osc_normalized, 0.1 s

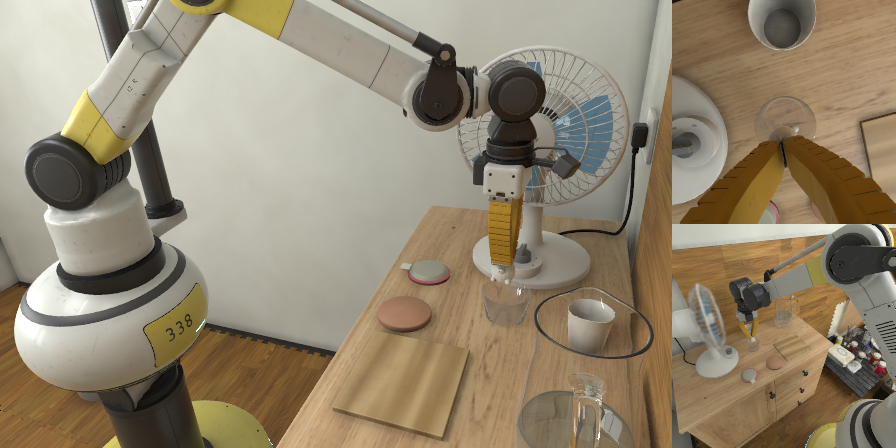R 673 180 105, 0 -1 -100, -9 -100 1, 0. Camera 751 -536 522, -41 80 -44, 91 41 -9

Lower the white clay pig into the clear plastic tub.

[0.007, -0.005, -0.032, 0.000, 0.000, 0.000, 1.00]
